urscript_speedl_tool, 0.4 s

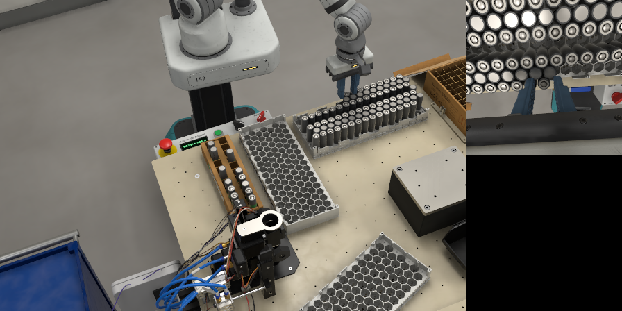R 203 1062 1111, 0 100 0, -94 0 -34, 26. Camera 1144, -7 76 65, 100 9 0

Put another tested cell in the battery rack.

speedl(in_tool([0.007, 0.019, -0.064, 0.00, 0.00, 0.00]), a=5)
rq_move(194)
